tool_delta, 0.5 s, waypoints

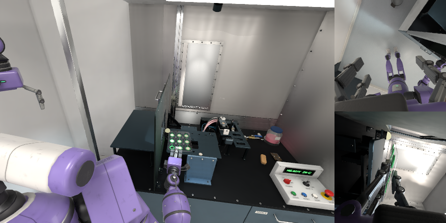R 95 705 762, 16 0 99, 0 -100 0, 10. L -549 307 504, 0 100 0, 78 0 63, 128. Camera 891, 2 48 88, 100 -5 0

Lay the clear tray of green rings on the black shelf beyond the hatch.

R472599501500548500497 L500500500
